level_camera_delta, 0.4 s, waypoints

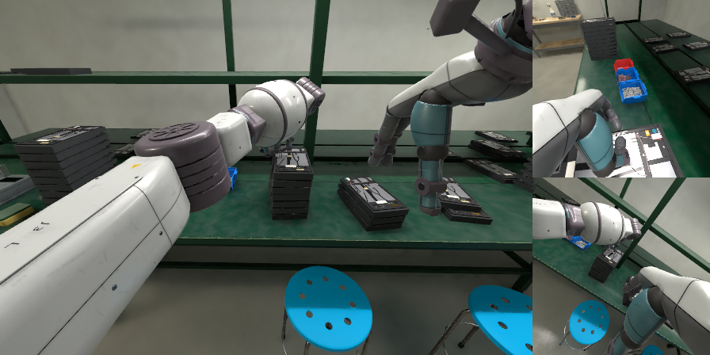R 205 151 294, 0 100 0, 2 0 100, 119, tips 21 -13 152, 30 130 154, 6 130 155. L 46 304 774, 20 89 41, 97 -25 8, 5, tips 24 -40 133, 26 -77 135, 9 -54 93. Camera 507, 0 47 88, 100 0 0

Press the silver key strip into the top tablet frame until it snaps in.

R500500500 L503503500501499500499t500500499i500500500m500500499
